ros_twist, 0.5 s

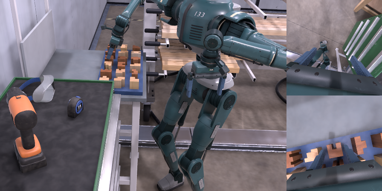R 315 -430 83, 30 -18 -94, -52 -85 0, 61. L 300 340 233, 0 0 -100, 94 -34 0, 110. Base. Camera 1047 1070 825, -47 -72 -52, -85 52 4

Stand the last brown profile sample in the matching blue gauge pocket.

right_twist: {linear: {x: 0.049, y: -0.002, z: 0.161}, angular: {x: 0.16, y: 0.25, z: 0.00}}
right_gripper: {position: 0.110}
left_twist: {linear: {x: 0.000, y: 0.000, z: 0.000}, angular: {x: 0.00, y: 0.00, z: 0.00}}
left_gripper: {position: 0.110}
cmd_vel: {linear: {x: 0.000, y: 0.000}, angular: {z: 0.000}}
